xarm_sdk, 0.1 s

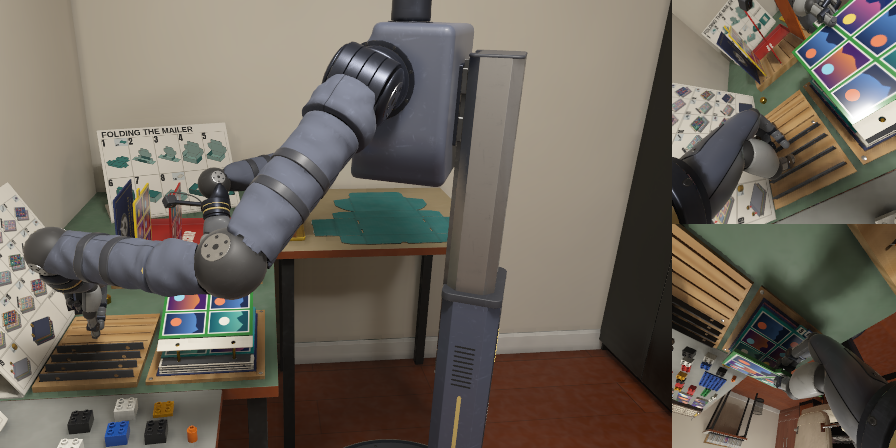R 404 140 126, -46 87 -18, 0 -21 -98, 0, tips 15 38 125, 24 52 126, 6 54 125, -10 43 56, -22 41 51. L 511 356 93, 0 0 -100, -44 90 0, 3, tips 15 -34 124, 16 -60 125, 7 -44 74, -10 -40 66, -21 -39 60. Base. Camera -174 1056 631, 30 -89 -35, -94 -33 2
right.set_servo_cartesian([404.2, 139.6, 126.1, -100.5, 5.6, 26.8])
right.set_gripper_position(4)
right.move_thumb(15.0, 37.7, 124.7)
right.move_index(24.3, 52.3, 125.7)
right.move_middle(6.4, 54.1, 124.8)
right.move_ring(-10.0, 43.1, 55.6)
right.move_little(-21.8, 41.4, 50.7)
left.set_servo_cartesian([511.1, 355.8, 92.9, -179.9, -0.4, -154.2])
left.set_gripper_position(28)
left.move_thumb(14.9, -33.8, 124.2)
left.move_index(15.8, -60.0, 125.4)
left.move_middle(6.6, -43.8, 74.4)
left.move_ring(-9.7, -40.3, 66.0)
left.move_little(-21.5, -38.9, 59.8)
base.move(0.0, 0.0, 0.0)

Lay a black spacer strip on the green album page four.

right.set_servo_cartesian([404.3, 139.7, 123.5, -103.2, 5.6, 26.5])
right.set_gripper_position(0)
right.move_thumb(17.8, 54.6, 118.7)
right.move_index(21.8, 43.5, 122.2)
right.move_middle(5.6, 48.4, 122.0)
right.move_ring(-10.1, 43.3, 55.2)
right.move_little(-21.4, 41.5, 50.8)
left.set_servo_cartesian([536.8, 328.2, 73.4, -179.9, 0.0, -154.2])
left.move_thumb(15.0, -33.7, 124.2)
left.move_index(15.7, -60.3, 125.4)
left.move_middle(6.6, -43.8, 74.5)
left.move_ring(-9.7, -40.5, 66.4)
left.move_little(-21.3, -38.9, 59.9)
